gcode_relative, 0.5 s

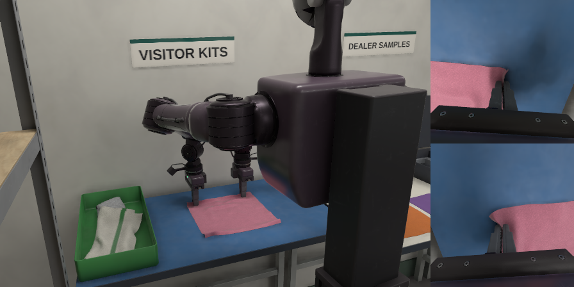R 554 -44 13, -3 0 -100, -100 7 3, 2. L 567 154 13, -2 0 -100, 100 -6 -2, 2. Base. Camera -578 525 628, 88 -36 -30, -38 -92 -3

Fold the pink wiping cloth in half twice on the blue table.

T1 G91 G1 X0.2 Y0.6 Z11.2 A0.0 B0.0 C0.0 S0.5
T2 G91 G1 X0.0 Y-0.2 Z11.0 A0.0 B0.0 C0.0 S0.0
